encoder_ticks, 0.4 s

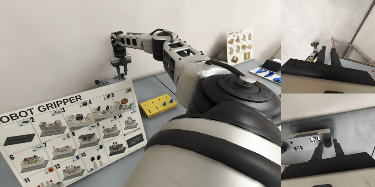R joints 89 52 -98 44 -85 84 -164, 531 -502 133, 0 0 -100, -40 -92 0, 34. L joints 98 85 -87 92 -89 101 -106, 379 500 233, -1 0 -100, 92 -40 -1, 18. Torso joints 475. Base. Head -55 41. Camera 88 -69 505, 43 -61 -66, -82 -57 0
3059,2638,938,2553,1085,2999,179,34,3162,3010,1060,3093,1037,3201,842,18,475,0,0,2048,1423,2518

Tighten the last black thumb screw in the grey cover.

3059,2638,938,2553,1085,2998,179,0,3162,3010,1060,3093,1037,3201,842,18,475,0,0,2048,1423,2518
